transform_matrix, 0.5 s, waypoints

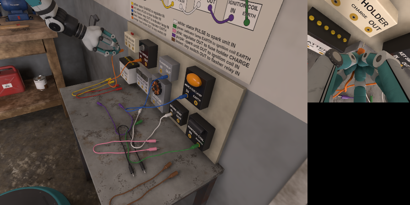R 700 -9 224, 77 -36 -53, -48 -87 -10, 6, tips 0 -11 146, 8 -3 144, 8 9 146, -4 10 145, -10 -5 146. Base. Camera 216 -711 553, 59 55 -59, 71 -70 5
matrix: 0.427 -0.476 0.769 0.700 -0.334 -0.873 -0.356 -0.009 0.841 -0.105 -0.531 0.224; gripper: 0.006; thumb: 0.000 -0.011 0.146; index: 0.008 -0.003 0.144; middle: 0.008 0.009 0.146; ring: -0.004 0.010 0.145; little: -0.010 -0.005 0.146
base: 0.000 0.000 0.000

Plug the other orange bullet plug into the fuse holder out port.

matrix: 0.442 -0.431 0.787 0.724 -0.305 -0.897 -0.320 -0.015 0.844 -0.099 -0.527 0.223; gripper: 0.000; thumb: 0.000 -0.004 0.142; index: 0.000 0.000 0.139; middle: 0.000 -0.001 0.139; ring: 0.000 0.000 0.139; little: 0.000 0.001 0.139
